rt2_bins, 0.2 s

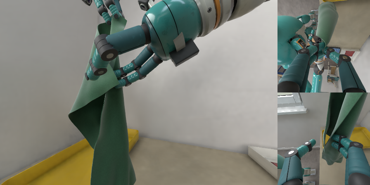R 338 141 359, 1 88 -47, 100 -1 0, 42, tips 0 -30 145, 12 29 147, -12 29 147. L 389 166 507, -15 -30 -94, 99 -11 -12, 0, tips 0 5 146, 12 -3 147, -12 -5 147. Base. Head 20 0. Camera 193 31 330, 94 34 0, 34 -94 0

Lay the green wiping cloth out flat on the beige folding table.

0 128 128 128 128 128 128 188 128 132 128 128 124 128 128 124 128 128 128 128 128 128 128 255 128 128 128 128 128 128 128 128 128 128 128 128 128 128
